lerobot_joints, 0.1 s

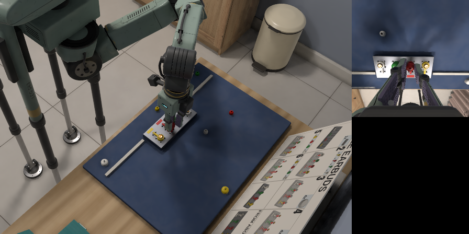R joints -64 111 62 116 -122 -104 -60, 590 -4 69, 0 0 -100, -1 -100 0, 18. Torso joints 606. Base. Camera 932 -541 1006, -30 49 -82, 78 62 8
{"j1.pos": -64.3, "j2.pos": 110.7, "j3.pos": 62.0, "j4.pos": 116.4, "j5.pos": -121.9, "j6.pos": -103.6, "j7.pos": -60.5, "grip.pos": 15, "t1.pos": 606.0, "forward.pos": 0.0, "left.pos": 0.0, "turn_left.pos": 0.0}

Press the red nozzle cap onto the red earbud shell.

{"j1.pos": -64.3, "j2.pos": 110.4, "j3.pos": 62.3, "j4.pos": 117.2, "j5.pos": -121.8, "j6.pos": -103.1, "j7.pos": -61.0, "grip.pos": 8, "t1.pos": 606.0, "forward.pos": 0.0, "left.pos": 0.0, "turn_left.pos": 0.0}
